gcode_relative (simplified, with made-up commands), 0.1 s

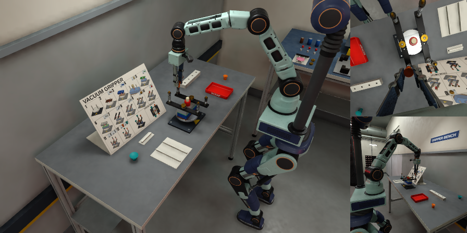R 543 216 1050, 0 0 -100, 0 100 0, 27. Base. Camera -103 1245 1857, 41 -63 -65, -84 -54 0

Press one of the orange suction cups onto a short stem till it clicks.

G91 G1 X-0.4 Y-0.2 Z-3.6 A0.0 B0.0 C0.0 S0.0
